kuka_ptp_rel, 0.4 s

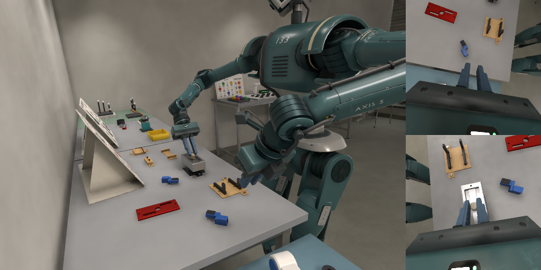R joints 66 49 -92 99 -73 51 -66, 412 -108 83, -11 60 -79, 98 20 1, 15. L joints 58 88 -77 111 117 -56 110, 369 324 155, 10 -57 -82, -98 -20 1, 16. Torso joints 474. Base. Camera 584 782 421, -23 -93 -28, -96 26 -7

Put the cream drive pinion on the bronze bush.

R: PTP_REL {A1 -5.56, A2 0.99, A3 4.62, A4 -4.22, A5 10.31, A6 0.25, A7 -12.25}
R: GRIP(0.0)
L: PTP_REL {A1 -0.02, A2 0.01, A3 -0.01, A4 -0.03, A5 0.04, A6 0.01, A7 -0.07}
